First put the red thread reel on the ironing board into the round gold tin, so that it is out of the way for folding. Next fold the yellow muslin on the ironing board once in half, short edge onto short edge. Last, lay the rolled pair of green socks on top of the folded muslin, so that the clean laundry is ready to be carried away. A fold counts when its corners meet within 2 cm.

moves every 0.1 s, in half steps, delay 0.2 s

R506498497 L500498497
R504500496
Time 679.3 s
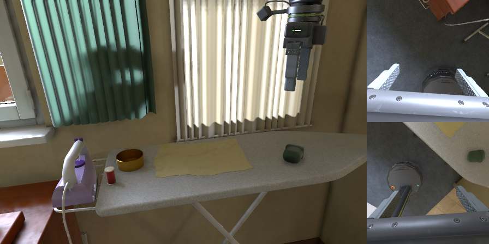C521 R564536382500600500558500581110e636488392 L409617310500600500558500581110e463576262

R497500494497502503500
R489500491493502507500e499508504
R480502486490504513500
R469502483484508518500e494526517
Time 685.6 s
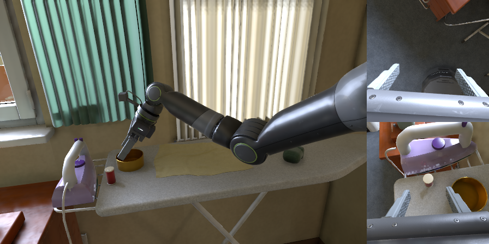C521 R449593414440580494492501600063e542570380 L409617310500600500558500581110e463577262

R463550497
R466548497
R469544497
R476534495
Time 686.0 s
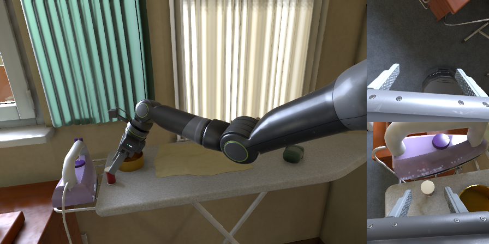C521 R440605414440580494492501600063e535566376 L409617310500600500558500581110e463577262

R485522496
R494510497
hold
hold
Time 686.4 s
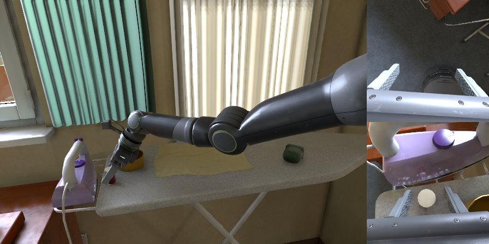C521 R434612413440580495492501600063e528559375 L409617310500600500558500581110e463577262

hold
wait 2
R507496493
R509494492
hold
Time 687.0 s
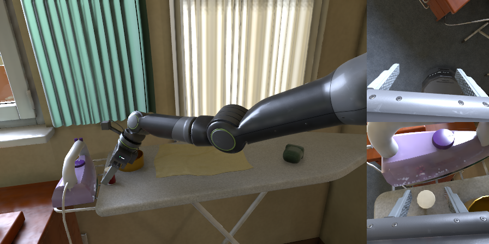C521 R434613414440580495492501600063e528558375 L409617310500600500558500581110e463577262

hold
R506498494500500500460
R504496496501500501460
R506496497501500501460
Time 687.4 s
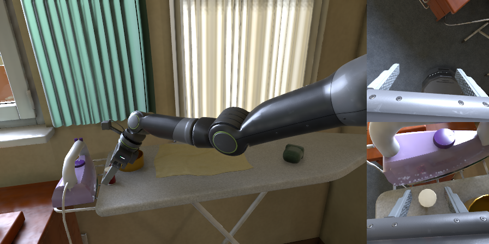C521 R435612413440580495492500600063e528560375 L409617310500600500558500581110e463577262

hold
hold
R504496496500500500466
hold
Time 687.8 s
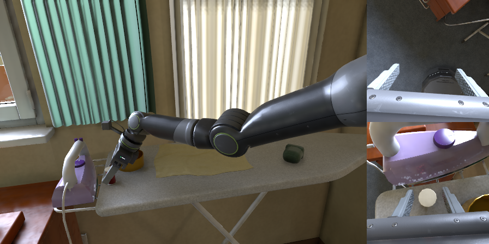C521 R435612413440580495492500600048e529561374 L409617310500600500558500581110e463577262

hold
hold
R504496496500500500493
R504496496500500500504
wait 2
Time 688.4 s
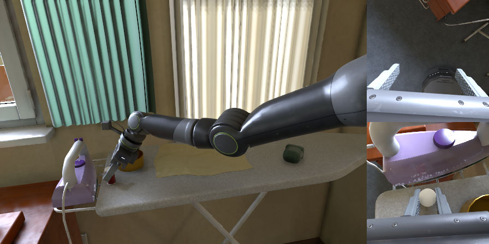C521 R435612413440580495492500600026e529560374 L409617310500600500558500581110e463577262

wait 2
R506486497
R508470500
R513450504
R514432512
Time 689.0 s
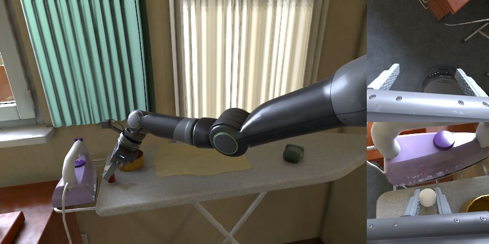C521 R435610413440580495492500600026e529560374 L409617310500600500558500581110e463577262

R517436520500504500500
R519452529500510500500
R521470530500520500500
R518482527500528500500
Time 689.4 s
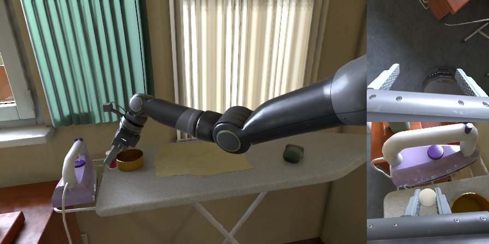C521 R437598417440580497494500600026e531560377 L409617310500600500558500581110e463577262

R517492526500532500500
R517496526500534500500
R518500527500534500500
R521502530501534501500
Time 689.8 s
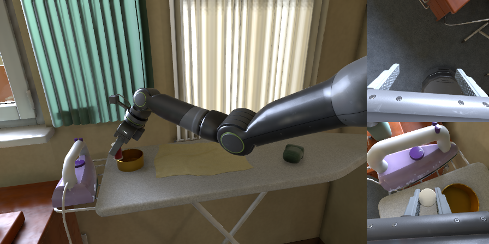C521 R441595424441580509516500599026e534562379 L409617310500600500558500581110e463577262

R524502533501534501500
R522502534500534500500
R522502534500532500500
R524504533500532500500
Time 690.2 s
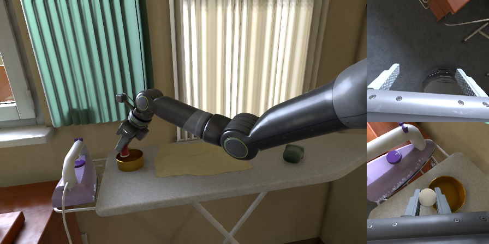C521 R445596432445580525541500591026e536565378 L409617310500600500558500581110e463577262

R521504527500528500500
R517500520500520500500
R510498510501512499500
hold
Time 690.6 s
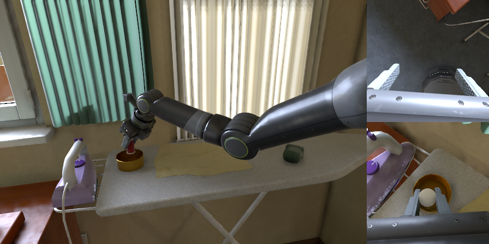C521 R449597439452580536561501580026e536565378 L409617310500600500558500581110e463577262

hold
R503496497
hold
R501498499
R500500500
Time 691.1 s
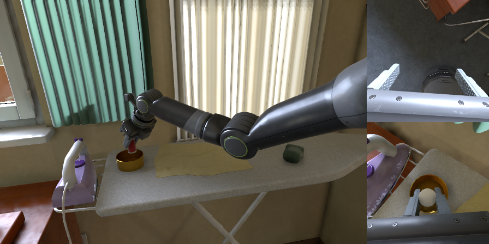C521 R449597440454580538563500577026e536565378 L409617310500600500558500581110e463577262

hold
hold
hold
R503508497
R501522499
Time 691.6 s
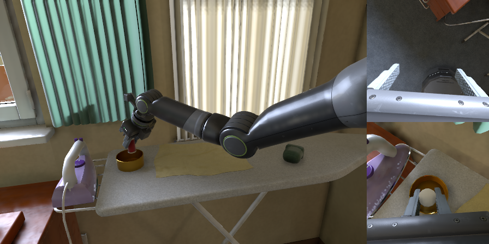C521 R449597440454580538563500577026e535564378 L409617310500600500558500581110e463577262

R501536499
R500540500
R500538500
R500530497
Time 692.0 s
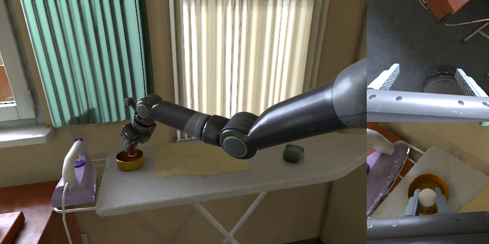C521 R449602440454580538563500577026e535565378 L409617310500600500558500581110e463577262

R501522496
R503516497
R504508499
hold
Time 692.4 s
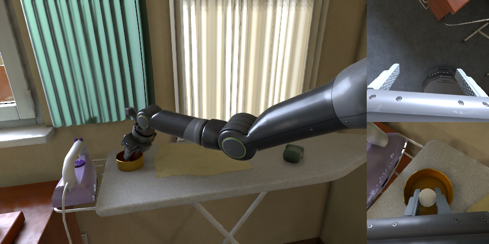C521 R448610441454580538563500577026e534565377 L409617310500600500558500581110e463577262

hold
R503498497500500500515
hold
hold
hold
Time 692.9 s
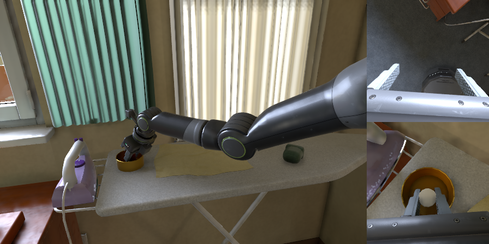C521 R448611441454580538563500577026e534564377 L409617310500600500558500581110e463577262

hold
R504494496
hold
hold
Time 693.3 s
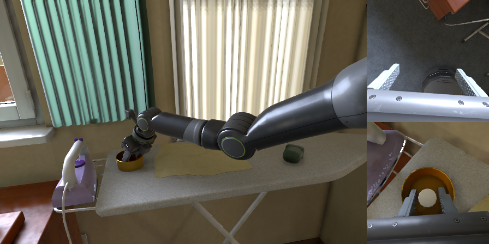C521 R448612441454580538563500577041e534564377 L409617310500600500558500581110e463577262

R504498499
hold
R503486497
R504466496
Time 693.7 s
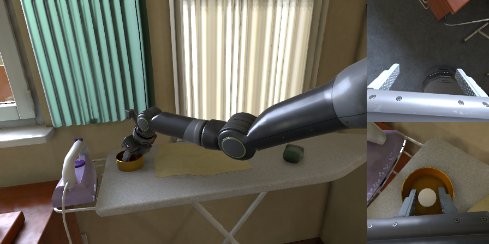C521 R448611441454580538563500577041e534564377 L409617310500600500558500581110e463577262

R507444493
R510426490
R522434482494500494500
R540466470482502481500
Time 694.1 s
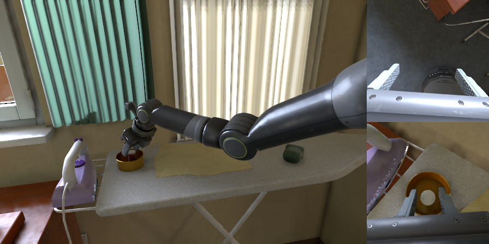C521 R449603440454580538563500577041e535565378 L409617310500600500558500581110e463577262

R554500458474502470500
R563522450469502463500
R570534443468502461500
R574534442465502461500
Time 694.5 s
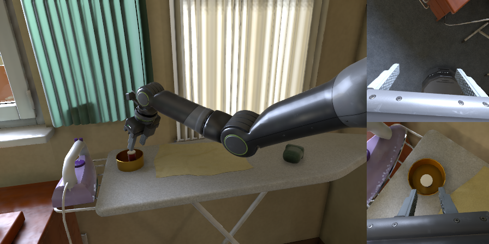C521 R458598433468591526564500577041e536564379 L409617310500600500558500581110e463577262

R569530447469502466500
R552522458476500473500
R533516471485500481500
R514504486
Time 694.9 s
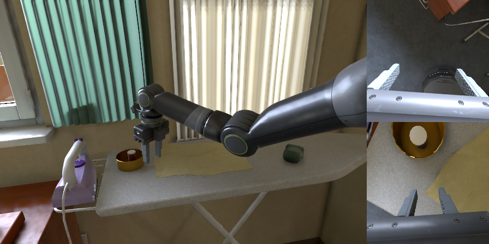C521 R473605422494600505565500576041e536564380 L409617310500600500558500581110e463577262

R506500494
hold
hold
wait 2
R501500499
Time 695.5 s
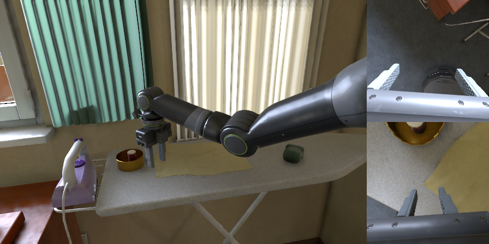C521 R475606420500600500565500576041e536564379 L409617310500600500558500581110e463577262

hold
hold
hold
R501514496
R501530496500498500500
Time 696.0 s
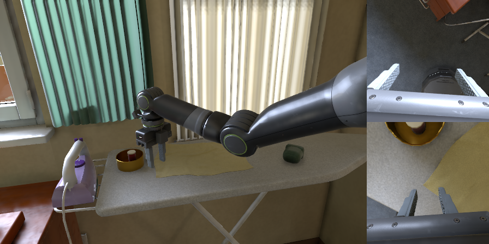C521 R475606420500600500565500576041e536564379 L409617310500600500558500581110e463577262

R501538496
R500538494500498500500
R500532494500498500500
R501520496
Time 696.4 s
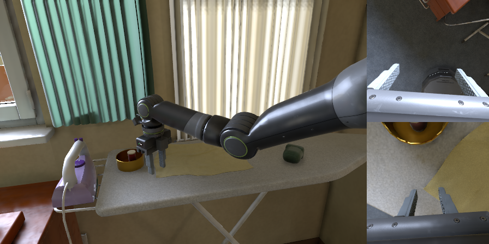C521 R475613420500600500565500576041e536565378 L409617310500600500558500581110e463577262

R503508497
R503502497
hold
hold
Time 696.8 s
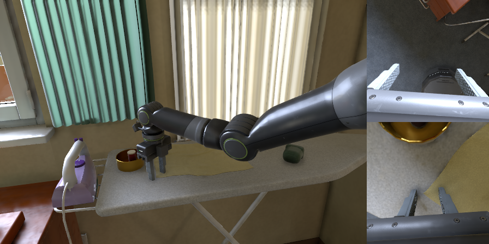C521 R475618420500600500564500577041e535565377 L409617310500600500558500581110e463577262

hold
hold
R503496497
hold
R503496497
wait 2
R503498497
R503500497
R503502497
R503502497
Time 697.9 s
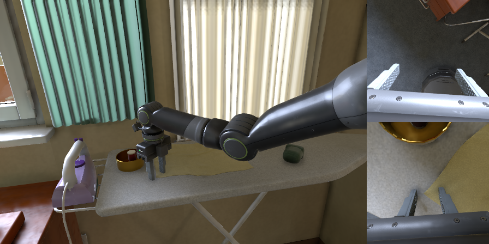C521 R474618420500600500564500577041e535565377 L409617310500600500558500581110e463577262

hold
hold
R503502497
hold
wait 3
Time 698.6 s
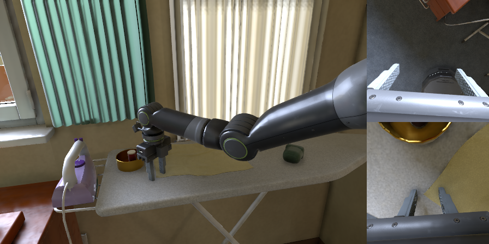C521 R474618420500600500564500577041e535565377 L409617309500600500558500581110e463577262

hold
R504502499499498501490
R507502502
R510502504500500500481
R513502507
R513502507500500500473
R510502504
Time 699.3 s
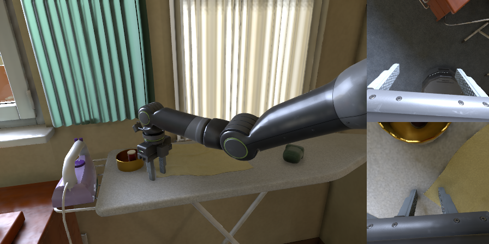C521 R475618420500600500563500577040e535565378 L409617309500600500558500581110e463577262

R510502504499500501493
R514504509500502500493
R511504506
R510504504500500500495
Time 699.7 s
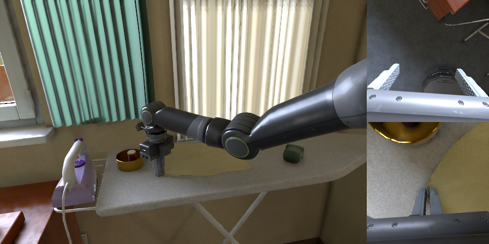C521 R477618422500600500563500577005e537565379 L409617310500600500558500581110e463577262

hold
hold
hold
R513488499
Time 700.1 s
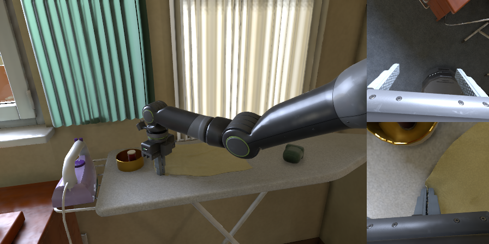C521 R477618423499600500563501577002e537565379 L409617309500600500558500581110e463577262

R524476502
R534460503504500504500
R544448502508500509500
R554444504510502510500
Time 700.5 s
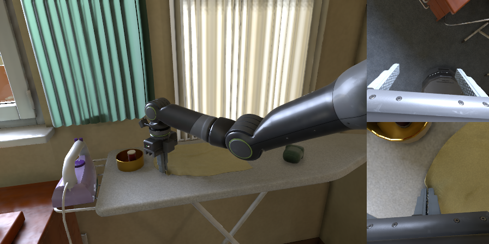C521 R480615424499600500564500577002e539567380 L408617310500600500559500581110e463577262

R559446507511502511500
R569450508513504510500 L501500499
R578456508513506510500
R585466510514508512500
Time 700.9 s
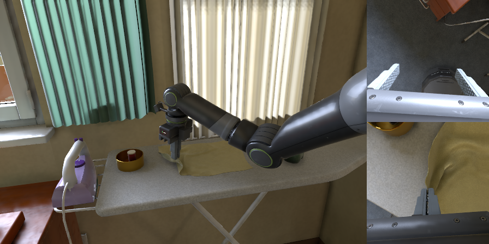C521 R492603425490599509564499576002e553575383 L409617309500600500558500581110e463577262

R590478510513516510500
R593494507501534504500
R595508506489550500500
R593522504483558497500
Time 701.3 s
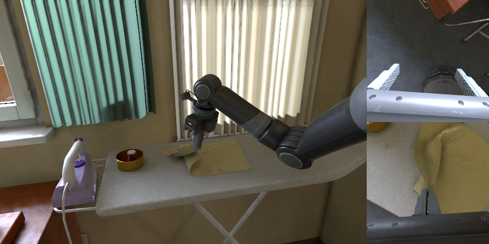C521 R511597428485597520573497569002e574579387 L409617310500600500558500581110e463577262

R590530501480560497500
R579530498480562497500
R565526498482564495500
R551524498483564494500
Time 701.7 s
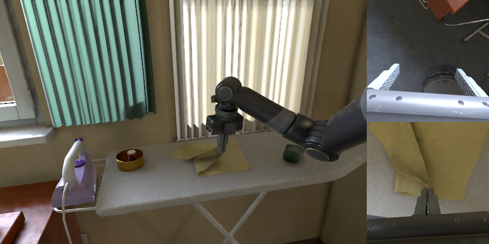C521 R531602429494599512595502530002e593577391 L409617310500600500558500581110e463577262

R542522498485566496500
R537522498490566498500
R534520498497564500500
R531518498500564500500
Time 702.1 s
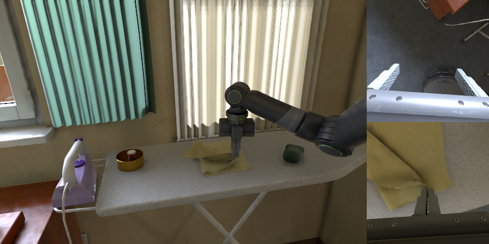C521 R542608429500600500598500481002e601575392 L409617310500600500558500581110e463576262

R527516499501562499500 L501498496
R525520500501542499500
R525522500500520500500
R521520499500508500500
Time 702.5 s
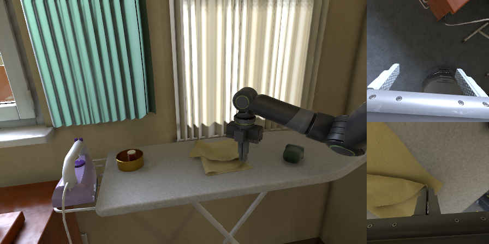C521 R549613430501600500579499439002e608574391 L409617310500600500558500581110e463577262

R516514499500502500522
R509506497
hold
R500498497
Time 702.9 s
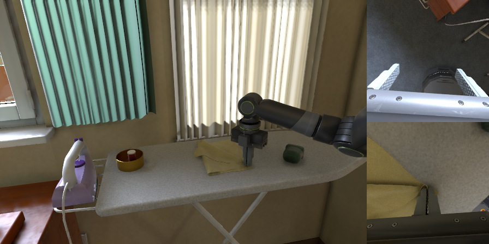C521 R553617430501600499575499434002e612574389 L409617310500600500558500581110e463576262

hold
hold
hold
hold
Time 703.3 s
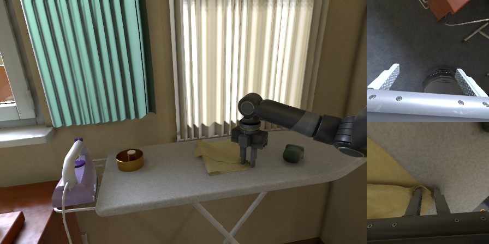C521 R553617430501600500576499434024e612574389 L409617310500600500558500581110e463576262

R500496497500500500504
R500486497
R500474497501500501511
R500460497
R503450497500500500515
R501452499
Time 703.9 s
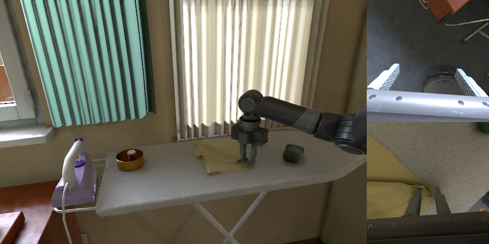C521 R553614430500600500576500434032e613573390 L409617310500600500558500581110e463576262

R500464497
R500480497
R500492497
hold
